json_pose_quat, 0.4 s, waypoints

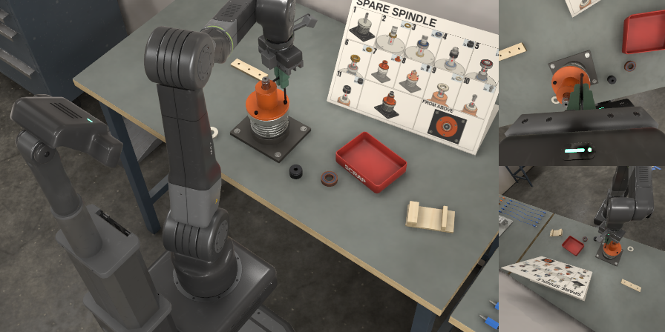R 482 89 201, 1 0 -100, -22 -98 0, 4. Base. Camera -405 -671 1349, 43 45 -78, 64 -77 -9
{"arm": {"position": [0.482, 0.089, 0.201], "rotation": [0.001, -0.994, 0.109, -0.004], "gripper": 0.004}, "base": [0.000, 0.000, 0.000]}

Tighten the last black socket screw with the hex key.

{"arm": {"position": [0.485, 0.092, 0.197], "rotation": [-0.001, -0.851, 0.525, 0.001], "gripper": 0.000}}
